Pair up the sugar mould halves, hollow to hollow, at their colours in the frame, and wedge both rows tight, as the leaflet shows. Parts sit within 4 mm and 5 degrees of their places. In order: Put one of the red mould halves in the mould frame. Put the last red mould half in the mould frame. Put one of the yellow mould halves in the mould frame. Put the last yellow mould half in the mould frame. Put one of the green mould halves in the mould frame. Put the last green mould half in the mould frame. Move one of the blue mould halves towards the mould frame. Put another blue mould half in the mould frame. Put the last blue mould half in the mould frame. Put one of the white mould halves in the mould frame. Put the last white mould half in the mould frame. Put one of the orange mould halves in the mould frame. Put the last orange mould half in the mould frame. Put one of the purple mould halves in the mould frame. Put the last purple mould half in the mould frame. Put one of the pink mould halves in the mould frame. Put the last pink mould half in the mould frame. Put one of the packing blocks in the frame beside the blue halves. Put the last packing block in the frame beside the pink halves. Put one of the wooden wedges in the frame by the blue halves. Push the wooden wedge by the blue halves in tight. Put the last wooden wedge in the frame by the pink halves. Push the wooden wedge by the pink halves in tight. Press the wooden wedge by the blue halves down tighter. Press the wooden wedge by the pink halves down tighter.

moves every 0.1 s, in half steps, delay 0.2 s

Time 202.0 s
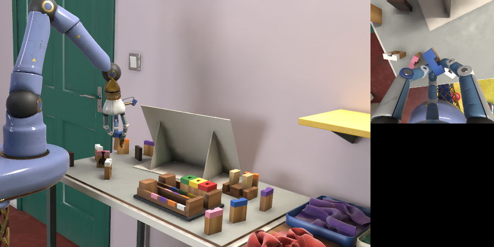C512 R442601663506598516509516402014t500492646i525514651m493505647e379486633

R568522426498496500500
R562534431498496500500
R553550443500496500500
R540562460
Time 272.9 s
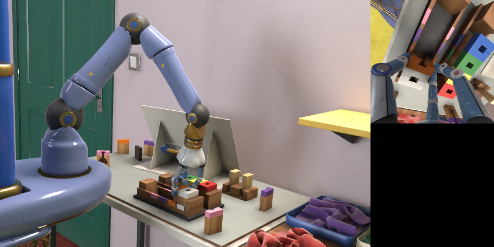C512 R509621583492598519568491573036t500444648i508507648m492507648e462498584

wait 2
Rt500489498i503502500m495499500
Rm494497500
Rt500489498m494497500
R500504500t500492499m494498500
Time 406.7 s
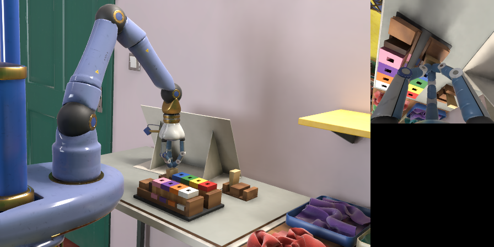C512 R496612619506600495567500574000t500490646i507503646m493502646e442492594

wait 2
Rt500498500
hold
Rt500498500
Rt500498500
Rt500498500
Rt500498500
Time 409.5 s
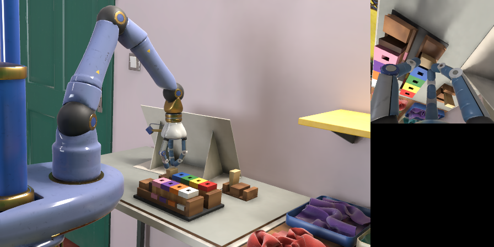C512 R498613622506600495567500574019t500461648i507502646m494501646e443494597

R506502506t500492499
Rt500492499
Rt500494499
hold
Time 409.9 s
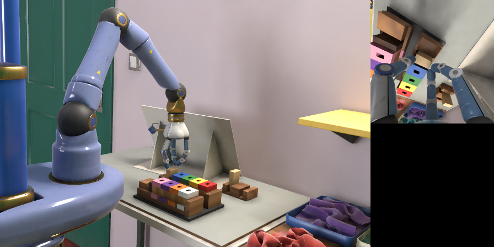C512 R500613624506600495567500574026t500451647i507502646m494501646e444494597

hold
Rt500494500i503503501m497504501
hold
Ri503503500m497504501
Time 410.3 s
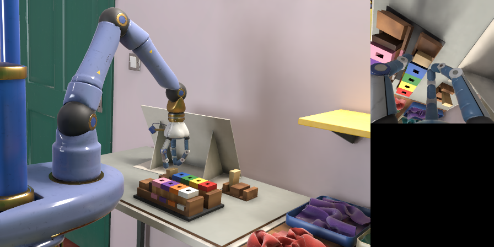C512 R500613624506600495567500574031t500445647i507503646m493502646e444494597

hold
hold
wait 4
R500508498t500499500
R500512496
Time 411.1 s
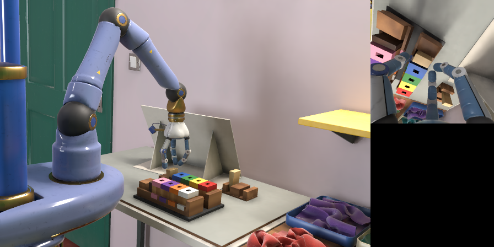C512 R499613624506600495567500574039t500441647i510506646m490506647e444494597

R500514496
R500514496
R498514496
R498516498
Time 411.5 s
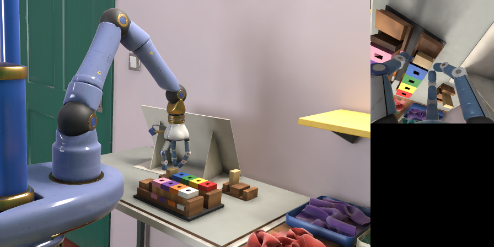C512 R499615623506600495567500574040t500440647i510506646m490506647e445495598

R500516498
R502514498
R500510500
R500506500
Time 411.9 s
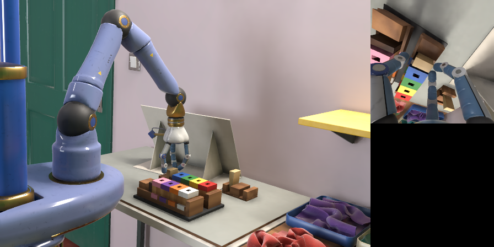C512 R500617622506600495567500574040t500440647i510506646m490506647e446496599

hold
hold
Rt500506500i498499500m502499499
hold
Rt500506500
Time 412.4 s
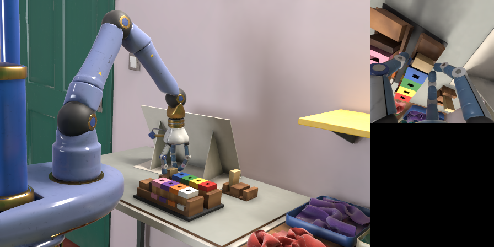C512 R500617622506600495567500574037t500443647i510505646m491505646e446496599

Rt500505500i498499499m502499499
Rt500504500i498499499
Rt500504501
Rt500503501m501499500
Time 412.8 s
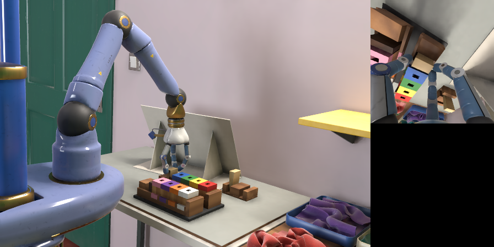C512 R500617622506600495567500574030t500449647i508505646m492505646e446496599

Rt500504500i499499500m501498500
Rt500505500i499498500
Rt500506500
Rm501497500
Ri498497499m501497499
Ri498497498m502496498
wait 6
R500502500
hold
R500500500
hold
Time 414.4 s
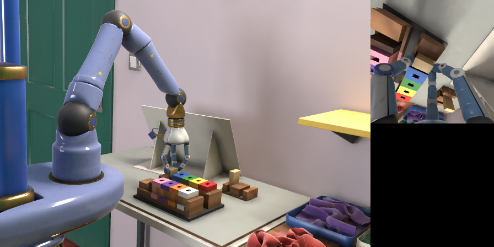C512 R499617622506600495567500574028t500452648i507504646m493504646e446496599

R500498500
hold
hold
hold
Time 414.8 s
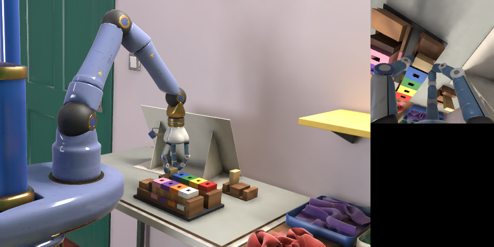C512 R499617622506600495567499574028t500452648i507504646m493504646e446496599

Rt500494500i502501500m498501500
Rt500495500
Rt500495500
Rt500495500m498501500
Rt500495500i502501500
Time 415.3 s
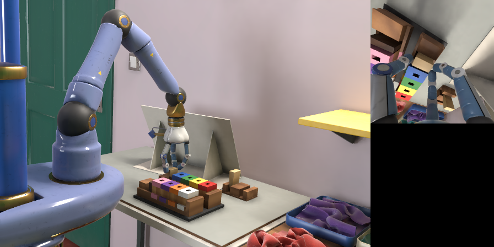C512 R500616622506600495567500574033t500447648i509505646m491505646e445496599

Rt500495500
Rt500495499
Rt500495499
Rt500495499i500500501
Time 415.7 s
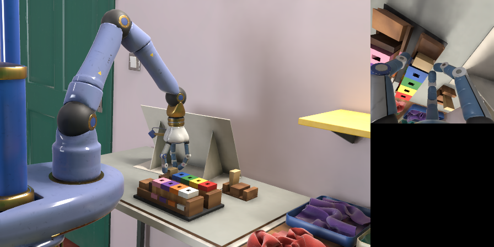C512 R499616622506600495567500574040t500440648i510506646m490506646e445496599

Rt500496499i499500500
Rt500497500
hold
R500502500t500501500
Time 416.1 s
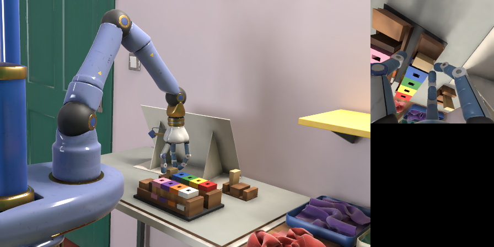C512 R499616622506600495567500574044t500434647i510506646m490506646e445496599

R500496500
R502490502
R502482502
R504476500
R516474499502500502500
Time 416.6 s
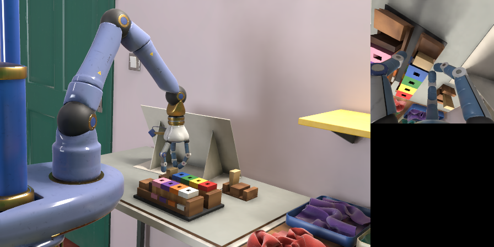C512 R500614623506600495567500574043t500436647i510506646m490506646e445495597

R530476496504500504500
R553486489506500504500
R573498484508500506500e546518503
R589504485510500509500
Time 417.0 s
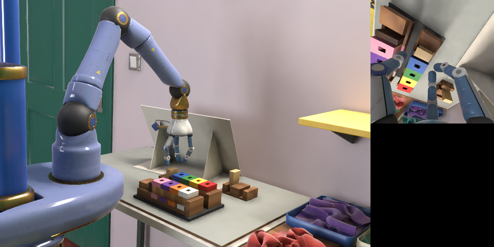C512 R506608622504600498567499574043t500436647i510506646m490506646e448494595

R599504485512500509500i500500501
R601504484512500507500
R599504483512500507500
R598504495512500507500
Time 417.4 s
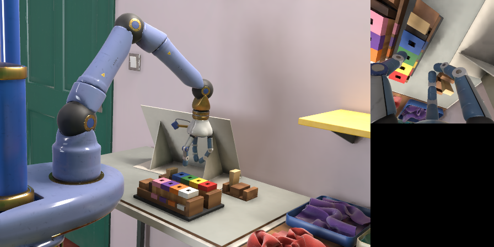C512 R524608619498600504567499574043t500436647i510506647m490506646e463501595

R600508508510500507500
R589512527508502504500
R576516544506502502500
R557516549
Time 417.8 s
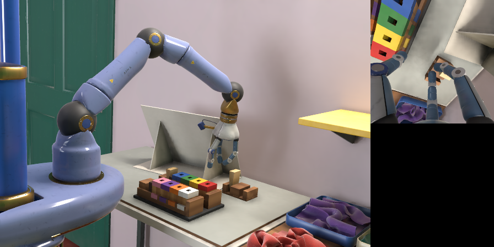C512 R547609621491599511568498573043t500436647i510506647m490506646e480514595

R542516544
R528518536502502498500
R519520527
R509514515
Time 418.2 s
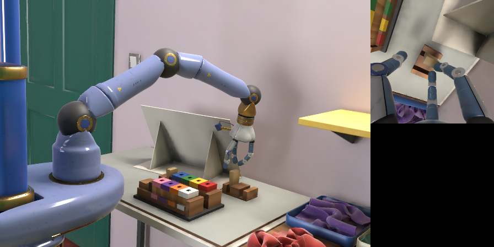C512 R556611629491599512568498573043t500436647i510506647m490506646e488527597

hold
hold
R500512502
R502522504
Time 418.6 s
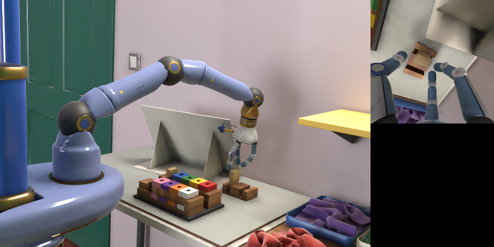C512 R558613632491599513569497573043t500436647i510506647m490506646e489529598

R502524504
R500520502
R498520500
R500520500
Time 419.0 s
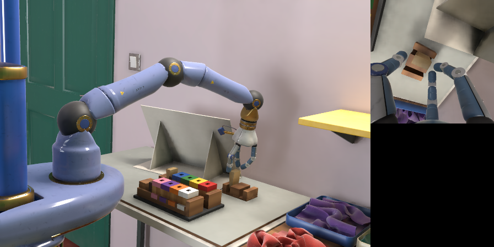C512 R558616633491599513569497573043t500436647i510506647m490506646e490531598

R500520500
R500516498
R500510498
hold
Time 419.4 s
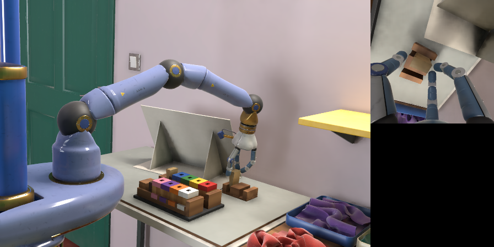C512 R558620632491599513569497573043t500436647i510506647m490506646e490532599

hold
Rt500514500i497498499m503498500
Rt500518501
Rt500515501
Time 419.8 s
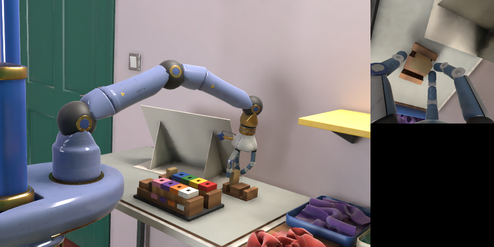C512 R558620632491599513569496573039t500439647i509506647m490505646e490533599

Rt500512500i499499500
Rt500513500m502499500
Rt500514499i498497500m502498500
Rt500515499i497494500m503495500
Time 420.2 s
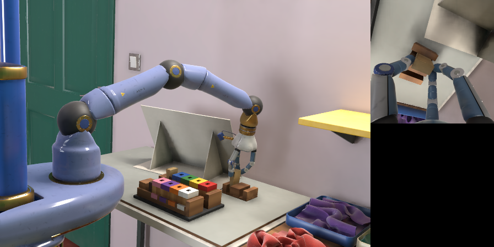C512 R558620632491599513569496573028t500454648i508506647m492506647e490532599

Rt500516497i497491498m503492498
Rt500517497i496489497m503489497
Ri497489496m503489496
hold
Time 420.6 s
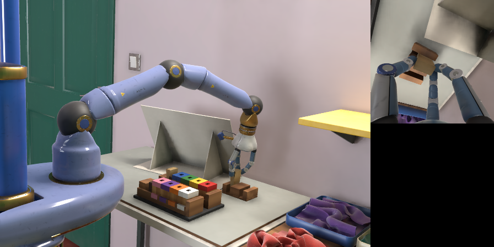C512 R558620632491599513569496573027t500456648i507507649m493507648e490532599

hold
R500496500
R500484500
R500474500
R498466500
R492456498
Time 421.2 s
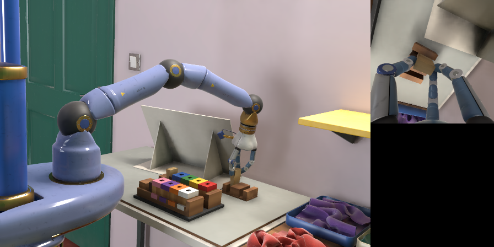C512 R558617632491599513569496573027t500456648i507507648m493507648e490531598

R486448491e480464499
R472450468500498500500
R457456446
R443460439498500500500
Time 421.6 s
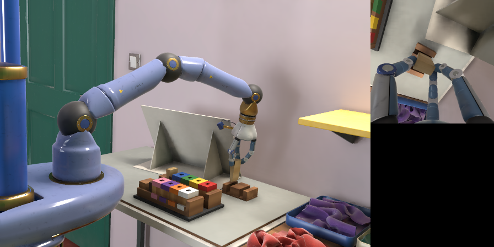C512 R556607631492599513568496573027t500456648i507507648m493507648e485522597

R433464444496500500500
R420476453496500500500
R410486463496500498500
R399494474496500498500
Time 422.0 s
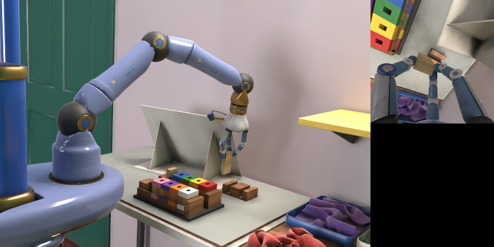C512 R543598619493599513568496573027t500456648i507507648m493507648e472505591

R395496482494500500500
R393498482494500500500
R393498482496500500500
R397500482496502500500
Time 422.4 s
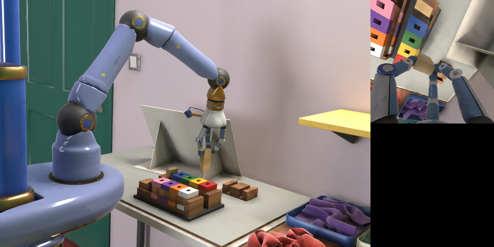C512 R522596613495599510568496573026t500456648i507507648m493507648e455492584

R401502482496502500500
R403502483496500500500
R405502483496500500500
R421512486496502500500
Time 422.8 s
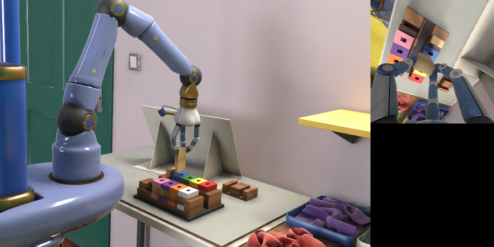C512 R500596609497600509569496572026t500456648i507507648m493507648e441484573

R440522491
R460526496
R476526499
R488518499
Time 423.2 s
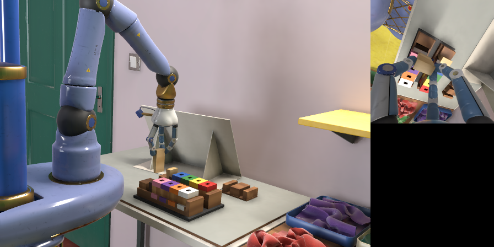C512 R485598606498600507570496572026t500456648i507507648m493507648e436482566

hold
hold
hold
R498506498504498500500
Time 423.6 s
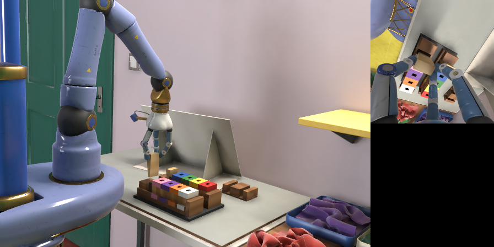C512 R482600606498600507570497572026t500456648i507507648m493507648e436482567

R498510494508496500500
R498510496
R500512498
hold
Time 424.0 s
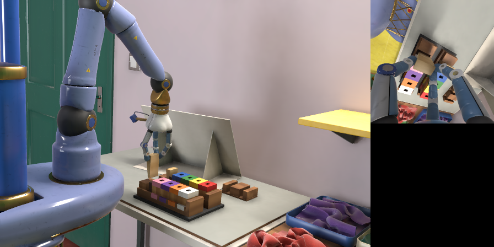C512 R482602605497599510568494573026t500456648i507507648m493507648e436482566

hold
hold
R498506500502500500500
R498508500
R500510500
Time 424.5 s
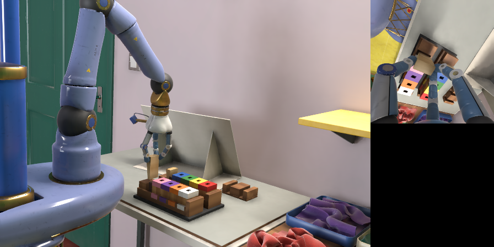C512 R482602605497599510568494573026t500456648i507507648m493507648e436482567

R502512500
R502514500
R502516498
R502518498
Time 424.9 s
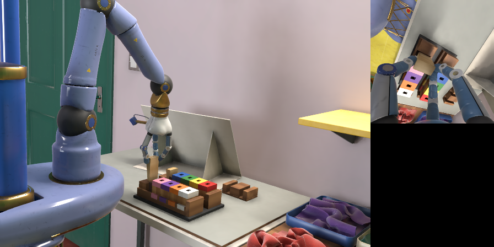C512 R482604605497599511568494573026t500456648i507507648m493507648e437482568

R500518498
R500518498
R500516498
R500512500
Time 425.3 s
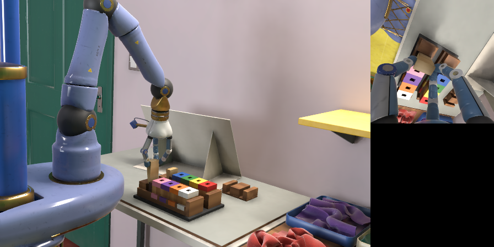C512 R482607605497599511568494573026t500456648i507507648m493507648e439483571

R500506500
hold
hold
R500510500
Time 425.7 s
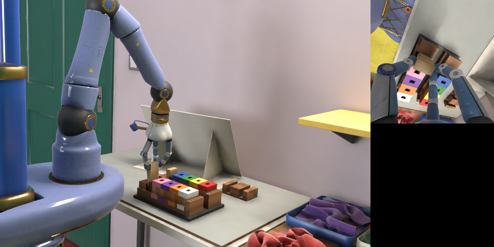C512 R483608605497599511568494573026t500456648i507507648m493507648e439483572

R500518500498502502500
R500522500
R502522502500500500500e507506522
R500520500
R500518500
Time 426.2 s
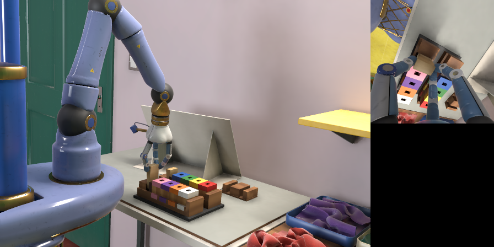C512 R483611605497599510569495572026t500456648i507507648m493507648e441485576

R500516498
R500514498
R500512500
R500512500
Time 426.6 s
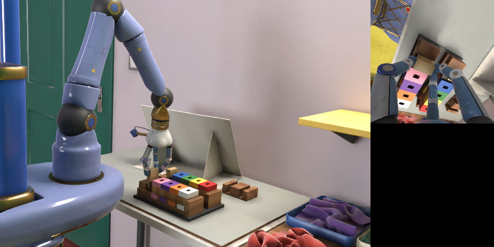C512 R483614605497599510569495573026t500456648i507507648m493507648e443486578

R502514500
R502516502
R500514502
R498510502
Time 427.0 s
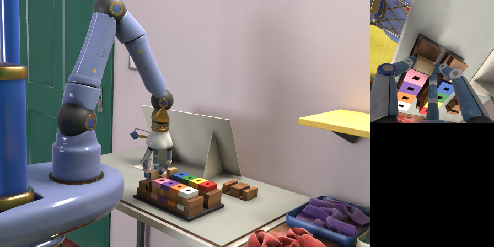C512 R483616604497599510569495573026t500456648i507507648m493507648e444486580

R498508502
R498510500
hold
hold
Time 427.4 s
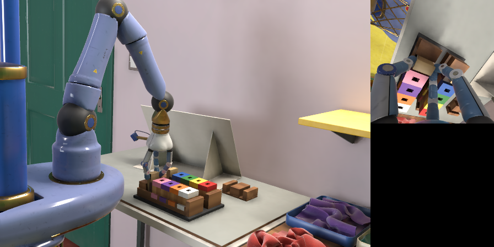C512 R483617604497599510569495573026t500456648i507507648m493507648e445487580

hold
hold
Rt500485499i506499500m501500500
Rt500483500i507497500m501500500
Rt500482500i508496500m500499500
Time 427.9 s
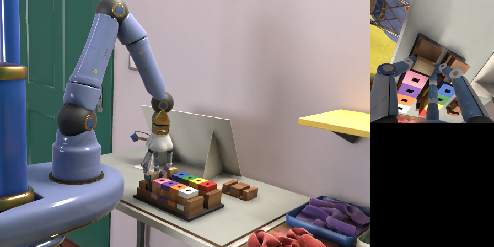C512 R483618605497599510569495573031t500450648i509507648m493507648e445487580

Rt500491499i508497500m500499500
Rt500501499i505499499m499498499
Rt500505500i499502499m499497499
Ri494502498m500496498
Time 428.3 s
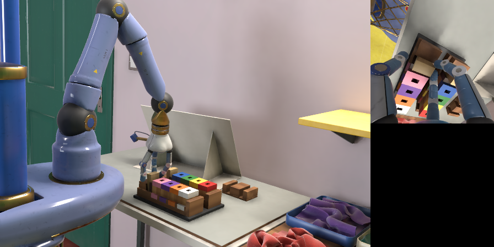C512 R483618605497599510569495572044t500438648i517504648m493508648e445487580

Ri493501499m500495499
Rt500501500i495500499m500494499
Ri493499499m501494500
Ri492499498m501494500
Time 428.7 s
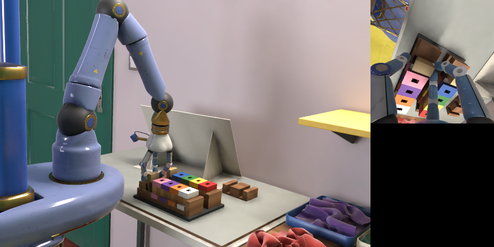C512 R483618605497599510569495572039t500443648i513507647m493507648e445487580

Ri492498498
Ri495497498m501495499
R500500500i499497499
R502496502498500500500i502499500m502496498
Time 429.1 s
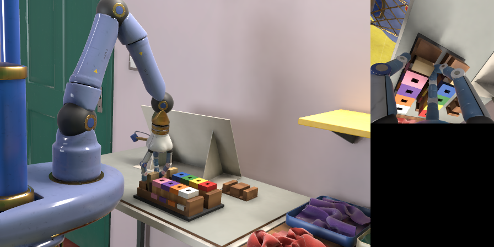C512 R483618605497599510569495572034t500443648i507506646m493506649e445487580

R502490502i503499500m502498497
R500484502496500498500i504500500m501500497
R500480500494500496500i502500500m501502497
R498480498492500496500m500504499
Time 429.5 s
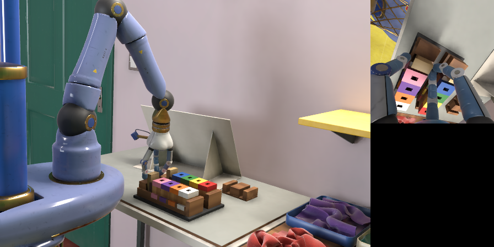C512 R484614605498600508569495573035t500443648i510505646m494505646e443486579

R490486493488500493500t500501499m498502501
R483496487484498491500t500503499m497500502
R483502485484498491500t500503499m497499501
R487504487488498493500m498499500
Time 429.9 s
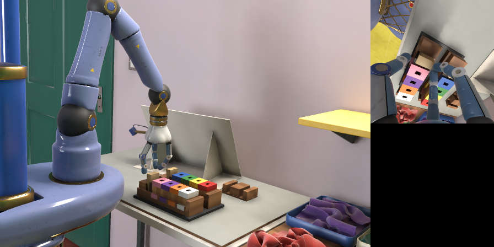C512 R481611603503600499568498573035t500445647i510505646m492507647e438484577

R492504494492498498500t500502500m498499500
Rt500501500
R500504500
hold
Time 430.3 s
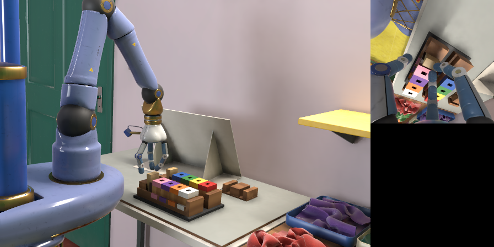C512 R480611602505600495567500574035t500447647i510505646m490506647e436484577

Rt500512500i495498499m504498499
Rt500519502
Rt500512504i496498499m504498499
Rt500512503
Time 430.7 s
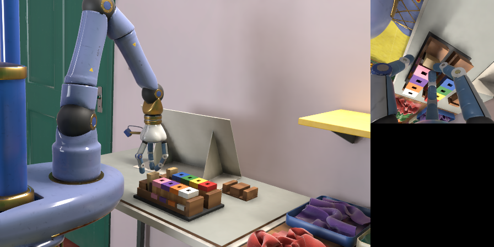C512 R480612602505600495567500574024t500458648i507504646m493504646e436484577

Rt500516500
Rt500519498
Rt500520496
Rt500517496
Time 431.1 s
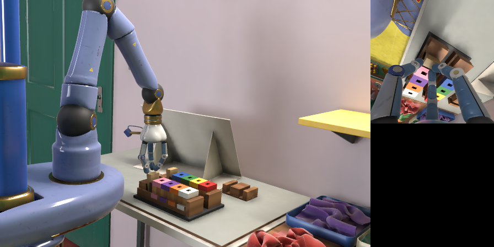C512 R480612602505600495567500574010t500477650i507503646m493504646e436484577

hold
hold
hold
R500508498
